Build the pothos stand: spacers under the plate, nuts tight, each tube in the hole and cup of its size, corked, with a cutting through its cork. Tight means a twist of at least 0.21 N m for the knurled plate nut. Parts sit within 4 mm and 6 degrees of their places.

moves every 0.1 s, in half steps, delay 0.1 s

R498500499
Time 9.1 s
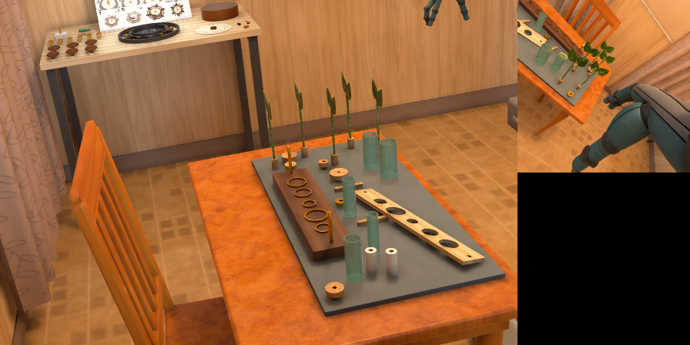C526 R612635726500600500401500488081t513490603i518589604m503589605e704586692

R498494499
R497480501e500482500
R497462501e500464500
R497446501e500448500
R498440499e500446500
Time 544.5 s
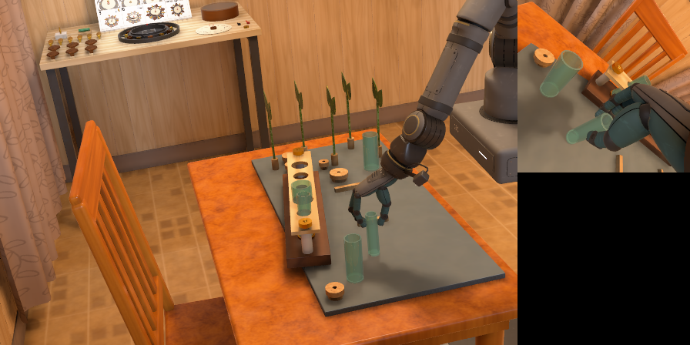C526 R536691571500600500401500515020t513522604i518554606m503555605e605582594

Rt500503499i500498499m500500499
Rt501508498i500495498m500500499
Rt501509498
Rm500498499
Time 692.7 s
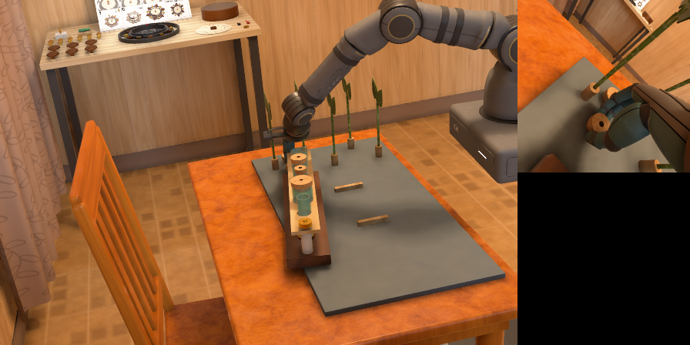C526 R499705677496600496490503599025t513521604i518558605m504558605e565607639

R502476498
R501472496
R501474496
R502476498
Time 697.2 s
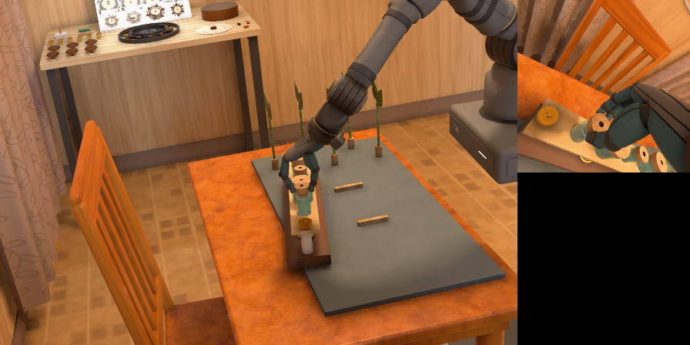C526 R503674583501600497404502527024t513521605i518558606m503558605e583583616

hold
R498500502
R501502504498500500500
R499504504
R498504502496500501500
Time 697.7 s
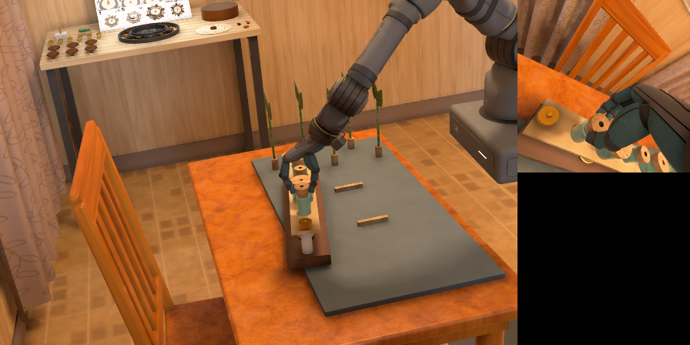C526 R503674584500600496404501527024t513521605i518558606m503558605e583583616

hold
hold
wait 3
R500500502498500498500
hold
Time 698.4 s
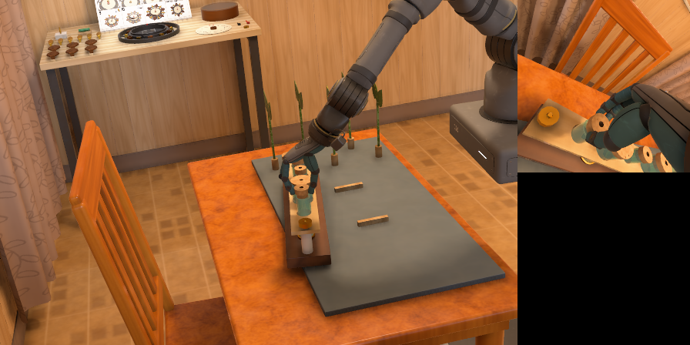C526 R503675584500600495404502527024t513521605i518558606m503558605e583583616

R500498502
hold
hold
hold
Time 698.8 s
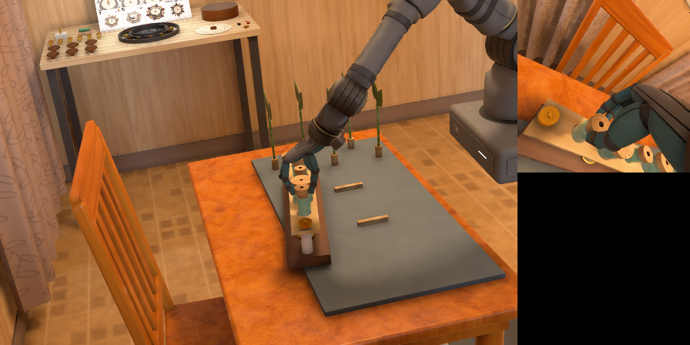C526 R503675584501600494404502527024t513521605i518558606m503558605e583583617

hold
hold
hold
R502498500
hold
hold
R500500502
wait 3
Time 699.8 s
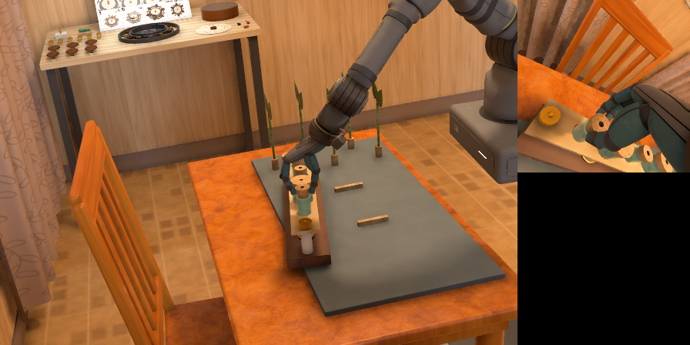C526 R503675584501600494404502527024t513521605i518558606m503558605e583583617

R498500502
R498502502
R498504502
hold
R500504500
R500506500
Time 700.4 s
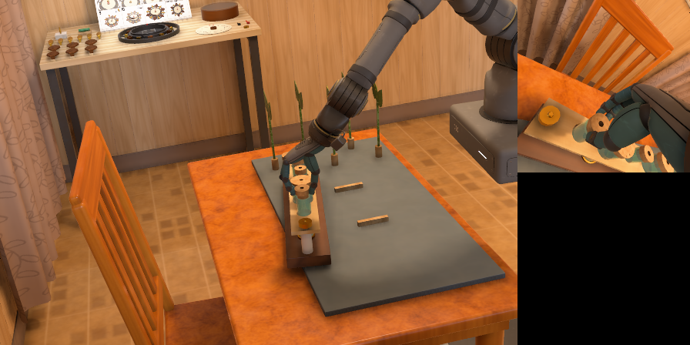C526 R503675584501600494404502527024t513521605i518558606m503558605e583583617

R500508500
hold
R498504502
hold
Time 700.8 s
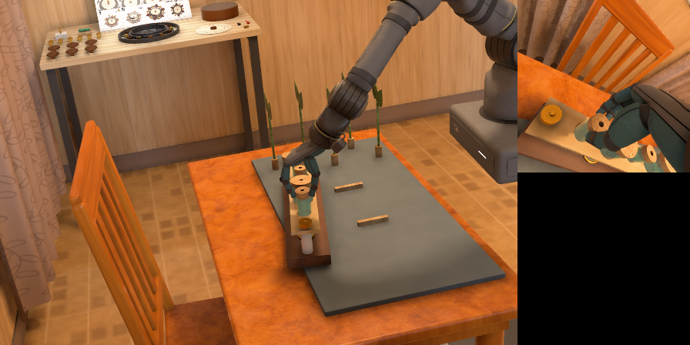C526 R503677583501600494404502527024t513521605i518558606m503558605e583583616

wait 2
R500500502
R500502502
R500504500
R498506500
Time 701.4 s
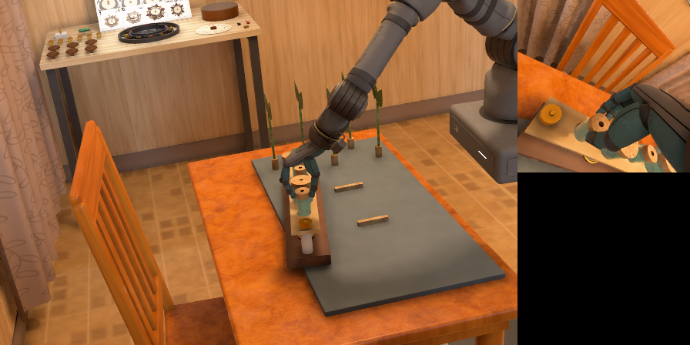C526 R503677584501600494404502527024t513521605i518558606m503558605e582584616

R498506500
R498504502
hold
R500504502
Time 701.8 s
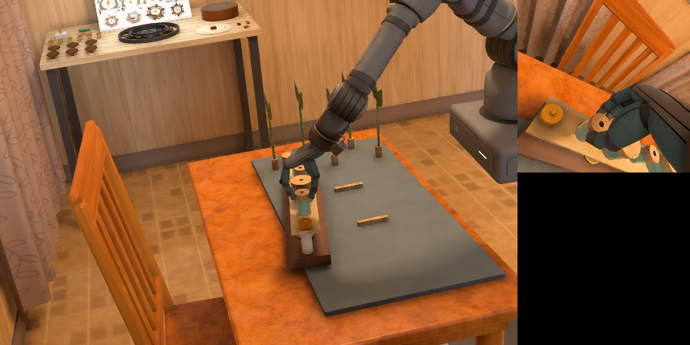C526 R503678583501600494404502527024t513521605i518558605m503558605e582584616

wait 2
Rt500508499i499495499m501498500
Rt500503500i500498500m500499500
Rt500499500i500501500m500501500
Rt500499500i500501500m500501500
Rt500498500i500502500m500502500
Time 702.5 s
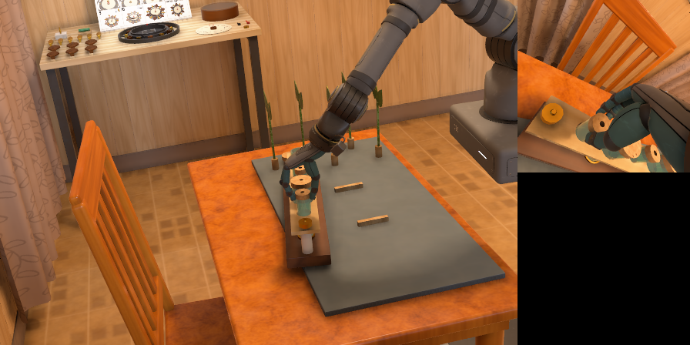C526 R503678583501600494404502527027t513519605i518559606m503559605e582584616

Rt500498500i500503500m500503500
Rt500495500i500506500m500506500
Rt500493500i500507500m500507500
hold
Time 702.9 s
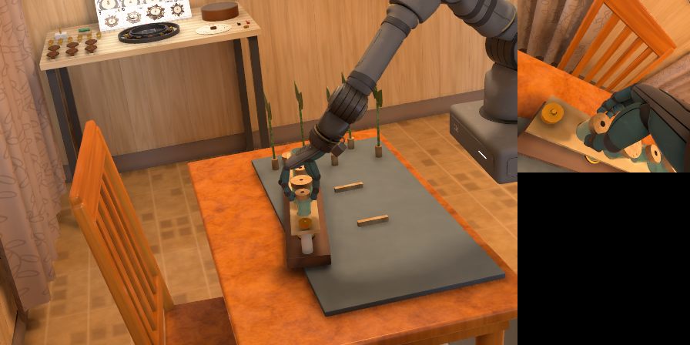C526 R503678583501600494404502527035t513516605i518563606m503563605e582584616

hold
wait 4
R500496502
R502492502
R500482502
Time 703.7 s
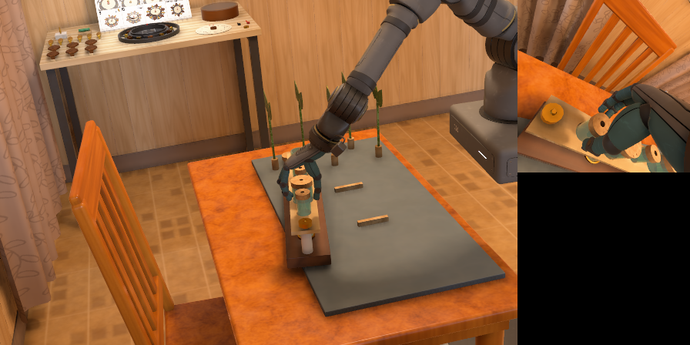C526 R503678583501600494404502527043t513511605i518567606m503567605e582584616

R501474504
R499468516500506502500
R502470530502512502500i500501500m500501500
R503474555504520501500
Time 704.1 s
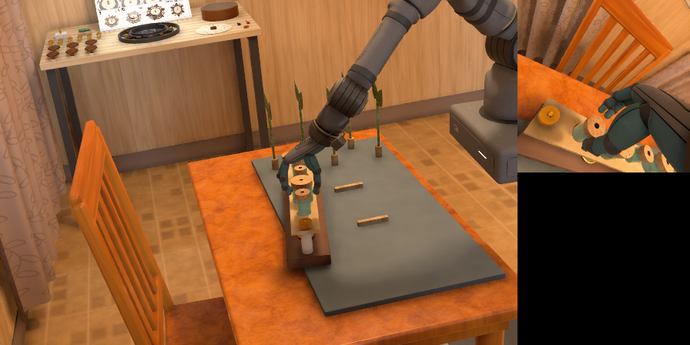C526 R503675584500600494404502527043t513511605i518567606m503567605e583582617

R503480573504528499500t500498500i500502500m500502500e516482509
R501482594506536499500m500501500
R499484602506540501500i500502500m500502500
R500490608508542500500m500501500
